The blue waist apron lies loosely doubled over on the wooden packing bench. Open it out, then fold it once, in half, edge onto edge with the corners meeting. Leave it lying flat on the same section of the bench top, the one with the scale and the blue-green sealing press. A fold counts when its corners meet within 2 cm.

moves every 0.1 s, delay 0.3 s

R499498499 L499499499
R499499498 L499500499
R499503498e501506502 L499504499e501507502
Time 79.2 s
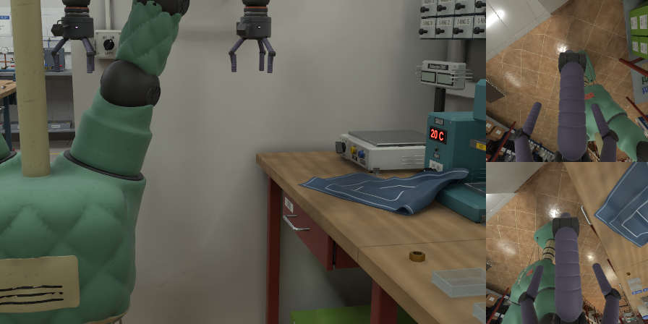C512 R509524654500600500598500519102e481444572 L390524655500600500598500519102e350445578

R499510498e501513502 L499510498e501513502
R499518499e500521502 L499518498e501521501
R499524499e501525503 L499524498e501524502
R499529499e501527503 L499530499e501527503
R499529498e501528502 L499529499e500528503
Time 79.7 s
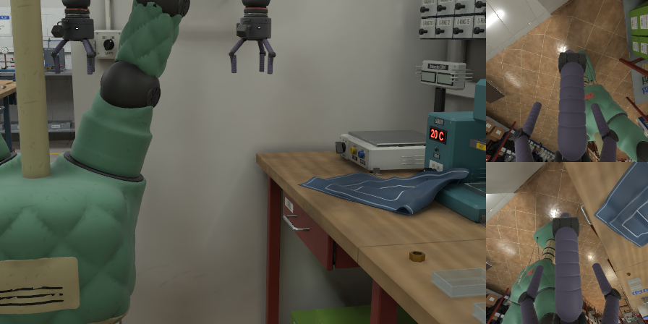C512 R509526654500600500598500519102e481446572 L390527655500600500598500519102e350448578

R499529499e501530502 L499529499e501530502
R499529499e501530502 L499529498e501531502
R499528499e500531502 L499529498e501531501
R499527498e500529502 L499527498e501529502
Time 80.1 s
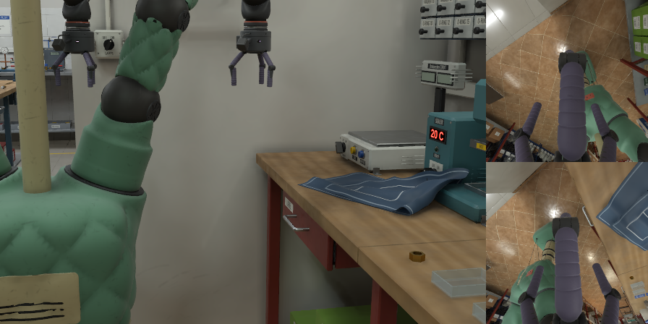C512 R509535654500600500598500519102e481455572 L390536655500600500598500519102e350457579

R499524499e500527502 L499525499e501527502
R499521498e501525502 L499521499e501525502
R499523499e501526502 L499523499e501526502
R499523499e501527502 L499523499e501527501
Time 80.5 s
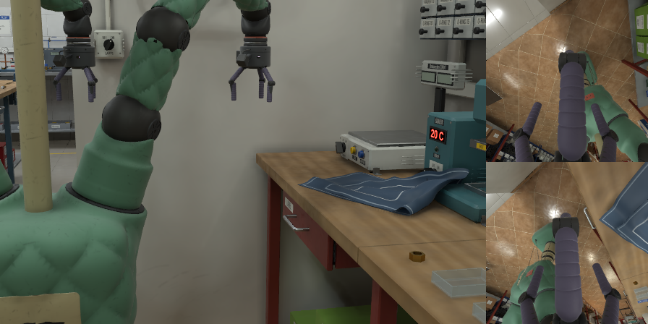C512 R509545654500600500598500519102e481464573 L390546655500600500598500519102e350466579

R499525499e501528502 L499526498e501528502
R499525499e501529502 L499526498e501529501
R499527498e501530502 L499527498e501530502
R499528499e500531502 L500528499e501531502
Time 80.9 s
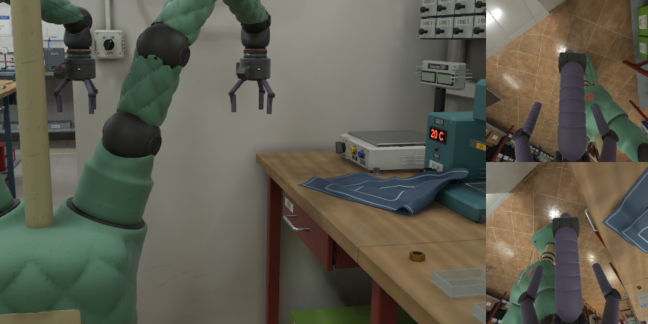C512 R509553654500600500598500519102e481472573 L390554655500600500598500519102e350474579

R499527498e500530502 L500527499e501530502
R500526499e500529502 L500526499e501529502
R500525499e501527502 L499525499e501528502
R500524499e501527502 L499524499e500528501
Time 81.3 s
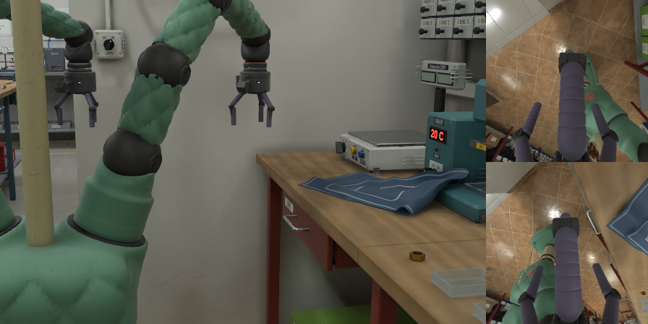C512 R508562654500600500598500519102e481482573 L390563655500600500598500519102e350484579

R499520499e500528501 L499521499e500528500
R499514499e500523500 L499515499e501523499
hold
hold
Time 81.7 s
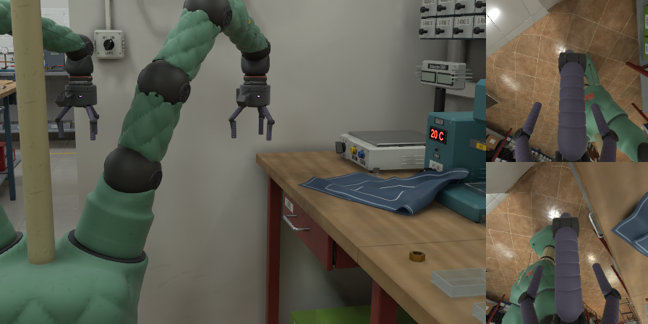C512 R509570654500600500598500519102e482490573 L390571655500600500598500519102e350492579

hold
L499500499
hold
hold
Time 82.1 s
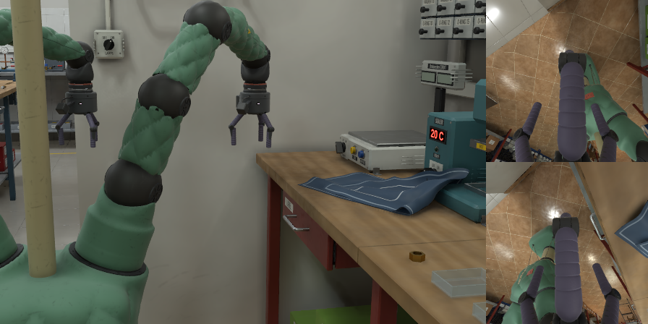C512 R509573654500600500598500519102e481494572 L390574655500600500598500519102e351496578

hold
R504496494502508500500
R510492489503515500500
R515489485504522500500
R516488484505524501500
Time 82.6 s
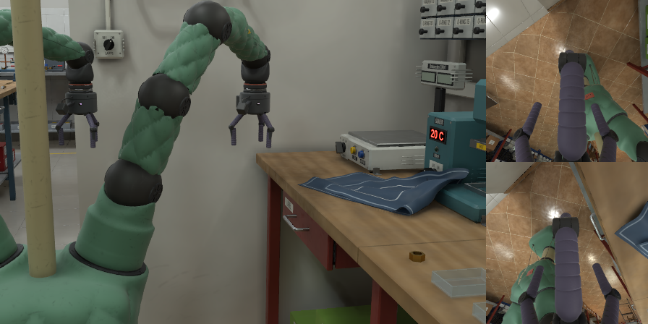C512 R509573654500600500598500518102e481494572 L390574655500600500598500519102e351496578

R516489484505525501500
R516489485505525501500
R517489484504525501500
R517488484505525501500
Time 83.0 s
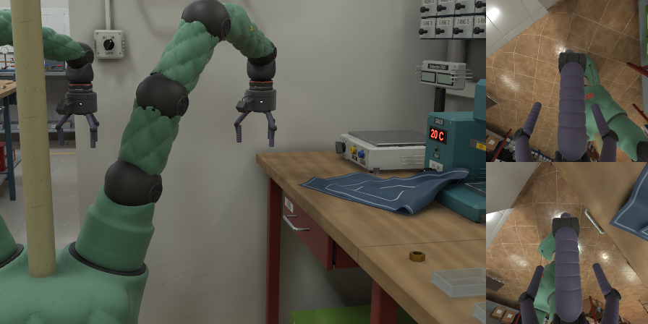C512 R514570649500600505600501493102e481492567 L390574655500600500598500519102e350496578

R517489484505525501500
R516488484505524501500
R517489484505524501500
R517488484505524501500
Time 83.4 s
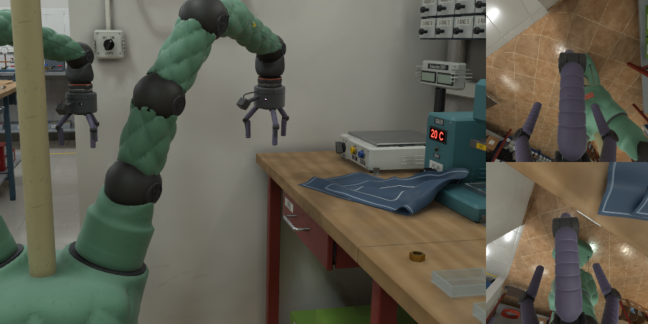C512 R520567645500599510594503465102e479490561 L390574655500600500598500519102e350496578

R518489484505525502500
R518490484505525502500
R518490484505525502500
R518491484505524501500
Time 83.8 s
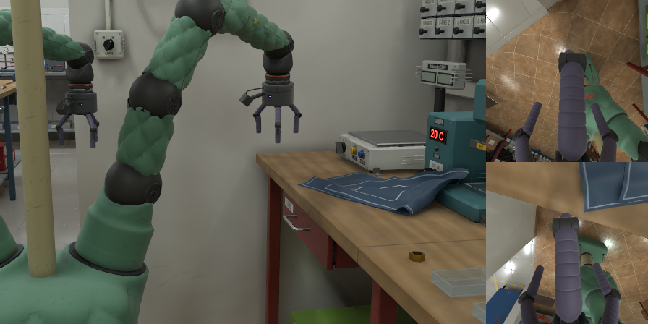C512 R525564640502599515581507442102e478489557 L390574655500600500598500519102e351496578

R519490483505524501500
R519491483506524501500
R520491484506525502500
R521492483506525502500
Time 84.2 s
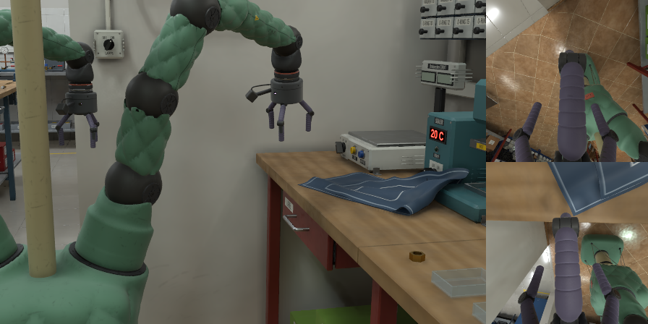C512 R531562635505598520562513423102e476488554 L390574655500600500598500519102e351496578

R521493484506524502500
R522493483507524501500
R522493483507524501500
R523493483507524501500
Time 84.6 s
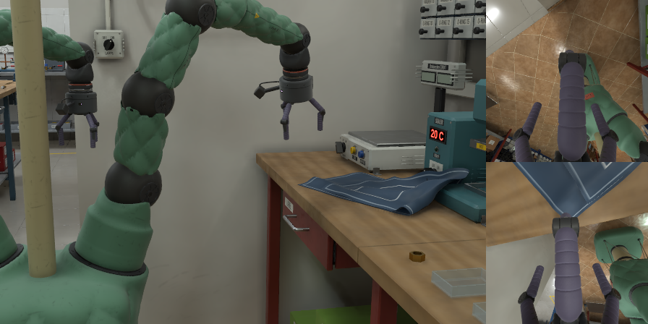C512 R538560630509597525538519410102e474487551 L390574655500600500598500519102e351496578

R523494483507524501500
R524495483507524501500
R524496482507524501500
R524495482508524501500
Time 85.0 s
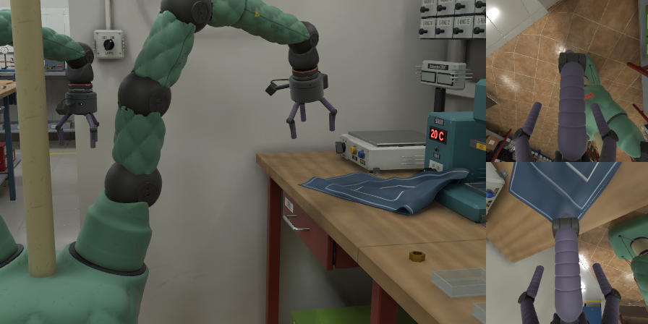C512 R546558625515595529513527405102e472486550 L390574655500600500598500519102e351496578

R524495482508524501500
R524495482508524501500
R525496482508524501500
R525496482508524501500
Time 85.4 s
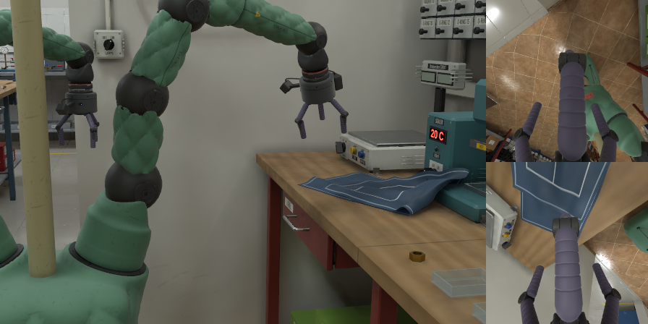C512 R554557620521592532487535407102e471486550 L390574655500600500598500519102e351496578

R526496482509524501500
R525496482509524501500
R525496482509524500500
R525496481509524500500
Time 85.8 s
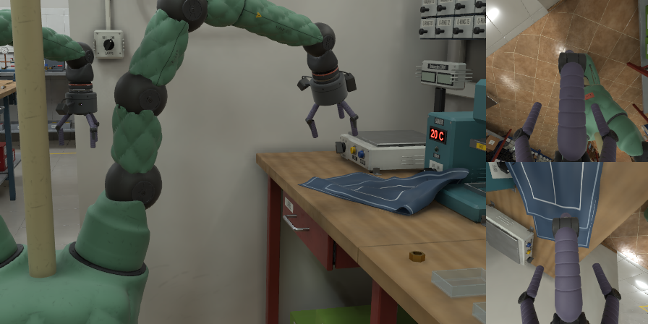C512 R562557615528590534462543418102e470486550 L390574655500600500598500519102e351496578

R526496481509523500500
R525496482509522500500
R518497487506516500500
hold
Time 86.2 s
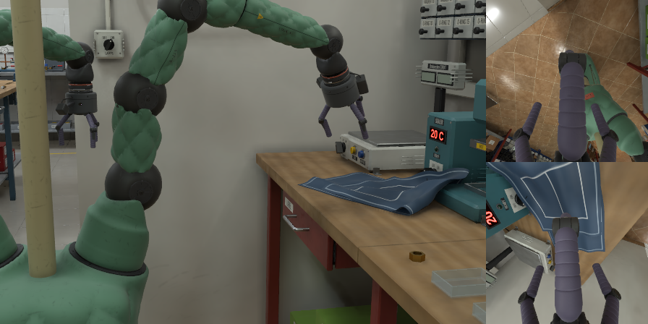C512 R570556609537587534442550435102e471486551 L390574655500600500598500519102e351496578

hold
hold
R499498498
hold
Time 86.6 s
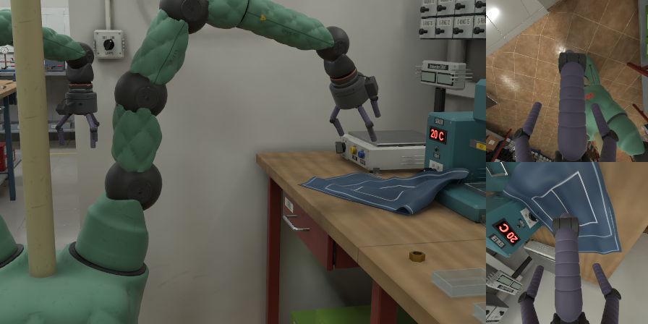C512 R575556606541585533434553447102e471486551 L390574655500600500598500519102e351496578

R506506504
R519519514
R532534524
R539543530
R541546531
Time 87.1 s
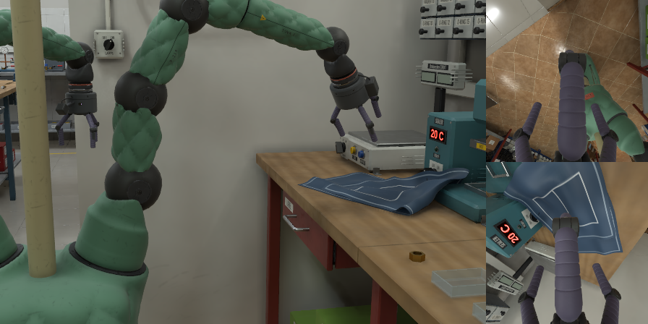C512 R577557607541585533434553447102e474487552 L390574655500600500598500519102e351496578

R539547530
R533551526501500499500
R525558519
R515552512
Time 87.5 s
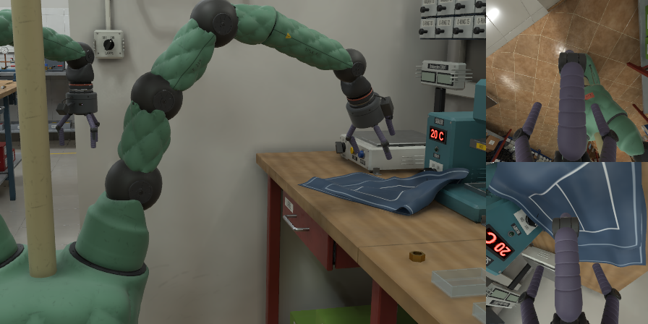C512 R590572617541585533434552446102e489495560 L390574655500600500598500519102e350496578

R507534505
hold
hold
hold
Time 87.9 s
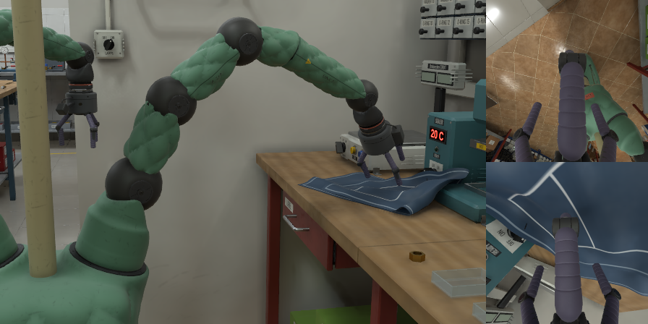C512 R596589623541585533434552447102e499503566 L390574655500600500598500519102e350496578

hold
hold
hold
R499497498
hold
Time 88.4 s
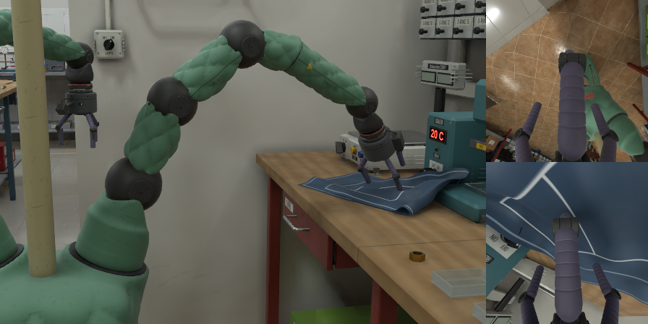C512 R597590623541585533434553447102e499504566 L390574655500600500598500519102e350496578

hold
R499497498
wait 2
R499503499
R499508499
R499513499
R499514499
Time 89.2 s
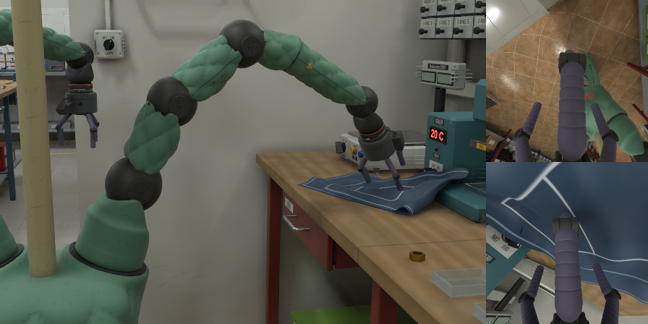C512 R597589623541585533434553447102e499503566 L390574655500600500598500519102e350496578

R499511499
hold
hold
hold
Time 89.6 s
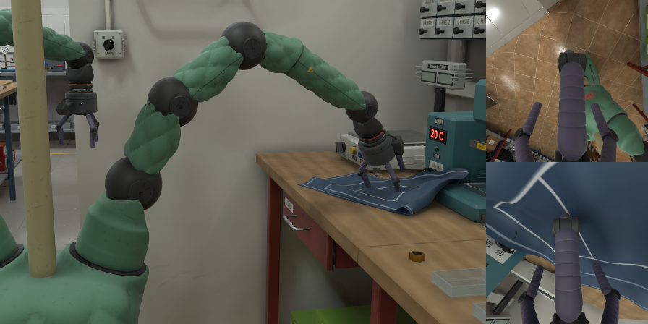C512 R596593623541585534434553447102e500505566 L390574655500600500598500519102e350496578

R499505499
R498504499
R491504497500502500500
R483504495500504500500
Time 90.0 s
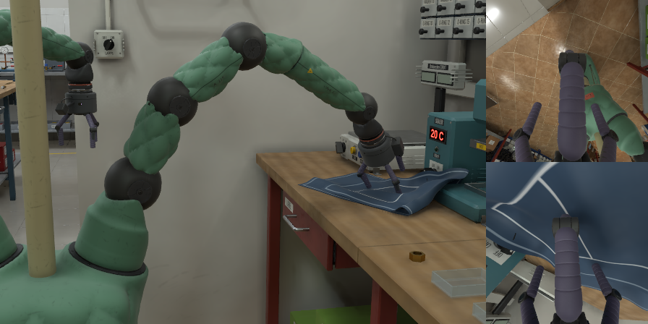C512 R597593623541585533434553447102e501505566 L390574655500600500598500519102e351496579

R476504493500506500500
R473504493500506500500
R473503493500506500500
R474503494500506501500
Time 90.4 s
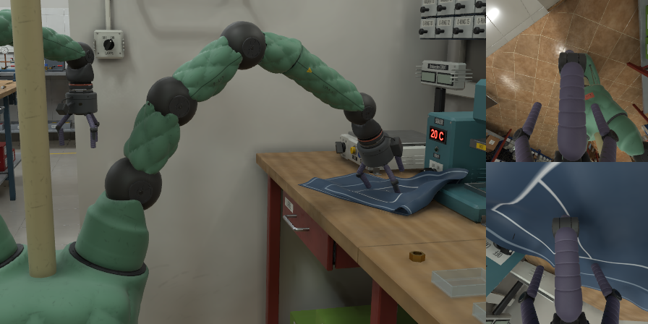C512 R594594622543585532433553448101e498503565 L390574655500600500598500519102e351496578

R480502495
hold
hold
hold
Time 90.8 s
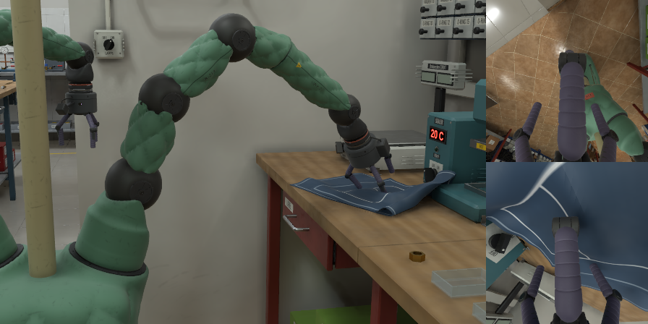C512 R587594620545584529430554453100e493499563 L390574655500600500598500519102e351496578

hold
R492502501500503501500
R487502503501507501500
R483502505501509500500
